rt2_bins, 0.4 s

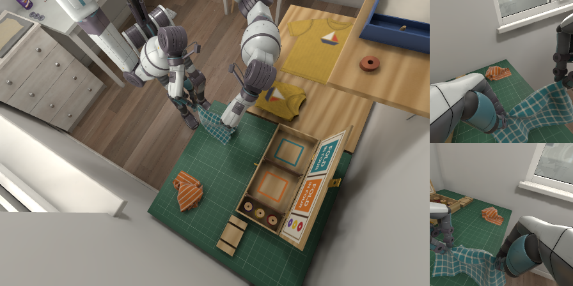R 507 -117 943, 29 12 -95, 36 -93 -1, 0, tips 22 49 154, 25 67 156, 9 56 79. L 661 -61 899, -24 -12 -96, -36 93 -2, 0, tips 21 -47 155, 25 -66 155, 9 -56 79. Base. Camera 990 -231 1666, -36 9 -93, 63 76 -17

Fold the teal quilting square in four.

0 128 128 128 128 128 128 255 128 128 128 128 128 128 128 128 128 133 130 157 142 103 128 255 128 128 128 128 128 128 128 128 128 128 128 128
